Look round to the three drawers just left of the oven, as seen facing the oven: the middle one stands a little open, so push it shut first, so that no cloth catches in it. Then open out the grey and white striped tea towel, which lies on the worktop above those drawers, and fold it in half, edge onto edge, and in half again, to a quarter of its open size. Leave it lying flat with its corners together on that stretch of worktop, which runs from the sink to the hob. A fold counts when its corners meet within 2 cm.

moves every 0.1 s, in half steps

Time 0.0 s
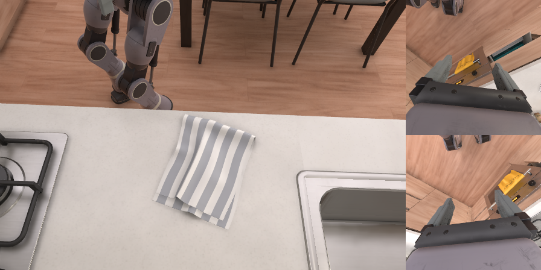C559 R362594464500600499569499428094e317557518 L440617413501600501569500428094e510561428

L500500500500500500497
L506510500501506497500
L514524498502516493490
L526542496502526487500
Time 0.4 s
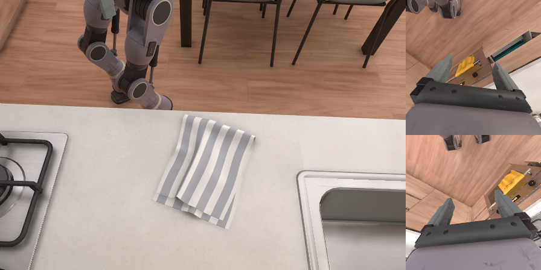C559 R362594464500600499569499428094e317557518 L442621413504600501563498423084e510562428

L537560492503538482484
L544570492502544480500
L544570492502546480493
L543570490502546480500
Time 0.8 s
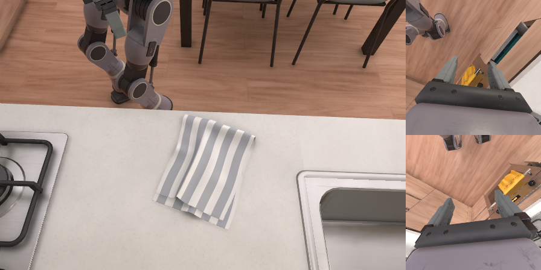C559 R362594464500600499569499428094e317557518 L451635411518598500535494407069e510563426

L543570490504546480493
L543570490504544480500
L545572490501544479492
L544574488500546479500
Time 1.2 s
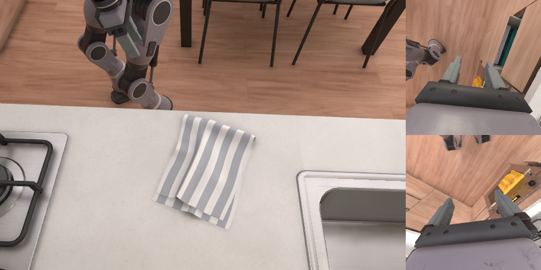C559 R362594464500600499569499428094e317557518 L460651409532595494501493400054e507567422

L544574486500546479492
L543576484499544477500
L543580482497544478490
L542584480495544477500
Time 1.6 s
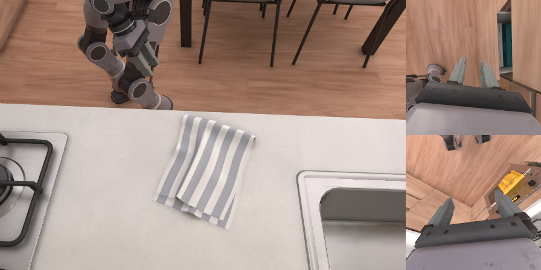C559 R362594464500600499569499428094e317557518 L470668405542589481467495406036e505575417

L541584476493544477490
L540588474489542478500
L539592473486542477489
L538596469484542478500
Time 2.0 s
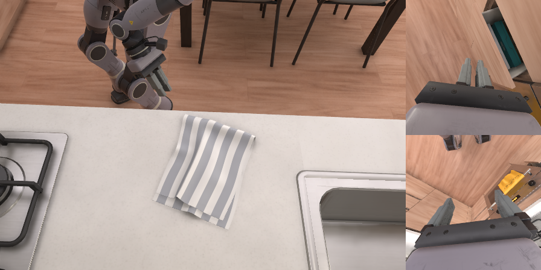C559 R362594464500600499569499428094e317557518 L478687400547579460439497421015e505593416

L535598466482542478492
L534598464481540479500
L533598464481540479495
L528588457481536481500
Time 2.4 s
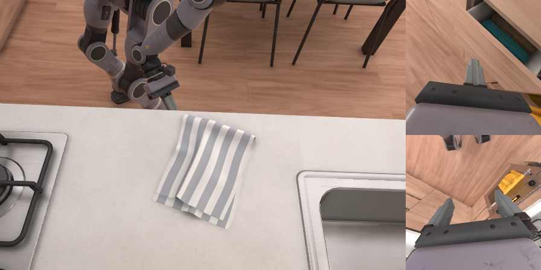C559 R362594464500600499569499428094e317557518 L485708392543565437418499443000e505613422

L522574445482530485500
L514552441486522490500
L507532449492512494500
L502514466496506499500
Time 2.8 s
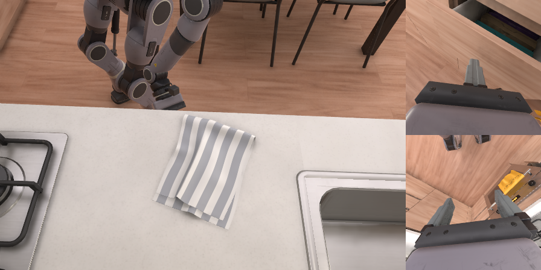C559 R362594464500600499569499428094e317557518 L488718381538556427411501455000e502624426

hold
L501500496
hold
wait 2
L500498487
